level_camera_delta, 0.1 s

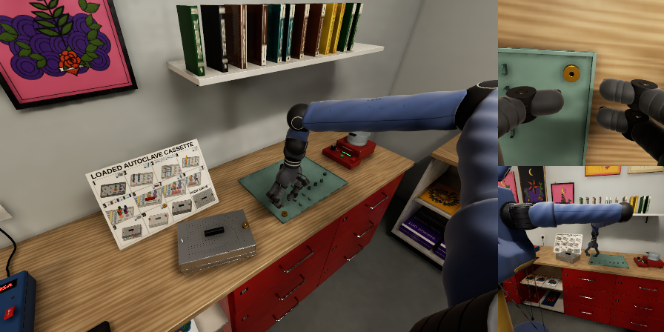R 140 660 662, -7 100 -6, -81 -9 -59, 32, tips 0 -28 159, 15 26 160, -15 26 160. Base. Camera 749, 0 59 81, 100 0 0

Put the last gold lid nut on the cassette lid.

R510511506500502500500t500500500i500500500m500500500 B500500500
